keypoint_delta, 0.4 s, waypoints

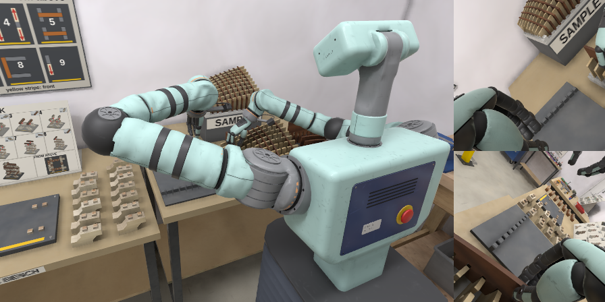R 60 558 945, -3 100 0, -92 -2 -40, 1, tips 13 33 105, 18 47 105, 4 47 105. L -83 437 813, 0 100 1, 40 1 -92, 12, tips 13 -27 105, 18 -51 105, 3 -52 105. Base. Camera 658, 2 52 85, 100 -4 0

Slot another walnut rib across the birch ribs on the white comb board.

R498506504499499494507499498t501514495i500491496m500495497 L500500500502500496498500504t500500500m500500500 B500500500
